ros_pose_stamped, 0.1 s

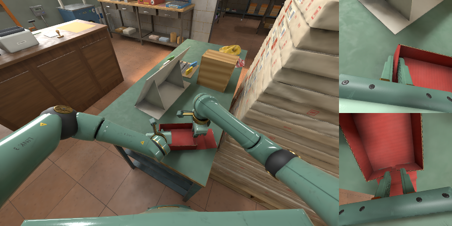R 444 -138 56, 5 1 -100, 100 2 5, 23. L 469 37 33, 74 1 -67, 1 -100 0, 12. Base. Head -2 50. Camera 128 -2 590, 64 -2 -77, -3 -100 0
right_pose: {position: {x: 0.4437, y: -0.1380, z: 0.0564}, orientation: {x: 0.700, y: 0.714, z: 0.020, w: 0.012}}
right_gripper: {position: 0.0232}
left_pose: {position: {x: 0.4691, y: 0.0367, z: 0.0332}, orientation: {x: -0.914, y: -0.007, z: -0.407, w: 0.001}}
left_gripper: {position: 0.0121}
base: {forward: 0.0000, left: 0.0000, turn_left: 0.000}
head: {pan: -0.031, tilt: 0.875}

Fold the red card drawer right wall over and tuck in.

right_pose: {position: {x: 0.4431, y: -0.1392, z: 0.0489}, orientation: {x: 0.700, y: 0.714, z: 0.015, w: 0.011}}
right_gripper: {position: 0.0249}
left_pose: {position: {x: 0.4712, y: 0.0385, z: 0.0317}, orientation: {x: -0.915, y: -0.009, z: -0.403, w: 0.003}}
left_gripper: {position: 0.0117}
base: {forward: 0.0000, left: 0.0001, turn_left: 0.000}
